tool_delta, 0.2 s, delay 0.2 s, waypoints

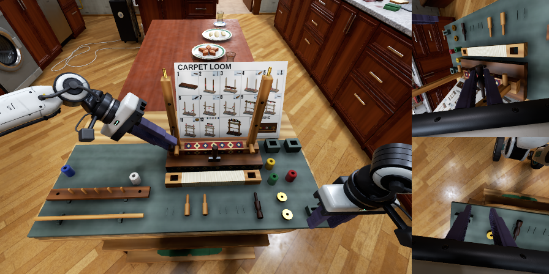R 297 512 159, 0 100 0, -100 0 -3, 42. L -103 424 348, 71 70 1, -70 71 -4, 17. Base. Head 0 49. Camera 612, 0 75 66, 100 0 0

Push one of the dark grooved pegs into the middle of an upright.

R468569507500500499500 L484501499499500500492 B500500500
